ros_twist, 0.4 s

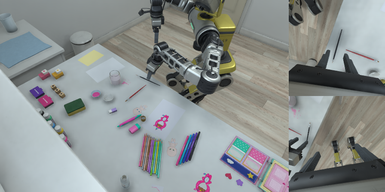R 337 52 195, 0 0 -100, 0 -100 0, 110. L 372 249 60, 21 -15 -97, 57 82 0, 43. Camera 430 1083 837, -1 -65 -76, -100 3 -1

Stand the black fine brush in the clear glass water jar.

right_twist: {linear: {x: 0.000, y: 0.000, z: 0.000}, angular: {x: 0.00, y: 0.00, z: 0.00}}
right_gripper: {position: 0.110}
left_twist: {linear: {x: 0.011, y: -0.009, z: -0.061}, angular: {x: 0.00, y: 0.00, z: 0.00}}
left_gripper: {position: 0.024}
